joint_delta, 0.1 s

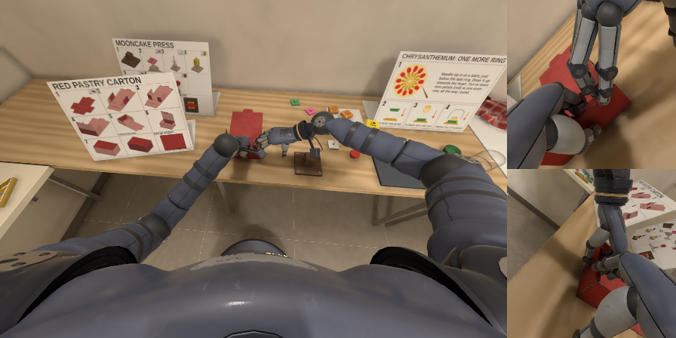R joints 58 42 -78 91 108 -43 -59, 505 -67 60, 4 25 -97, 8 96 25, 96, tips 15 -12 123, 21 106 124, 5 108 123, -12 106 121, -29 104 102. L joints 21 12 -39 105 6 -80 28, 512 37 28, 1 0 -100, -97 25 -1, 3, tips 17 -47 122, 21 -66 125, 4 -63 125, -13 -61 120, -28 -63 109. Torso joints 719. Base. Camera 114 -2 613, 50 0 -87, 0 -100 0

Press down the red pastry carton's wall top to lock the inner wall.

R502483484480483494512500t500500500i500500500m499497503r500500500 L502500502497505501498497t501475487i499520492m501511495r500503499l500500500 T499 B500500500
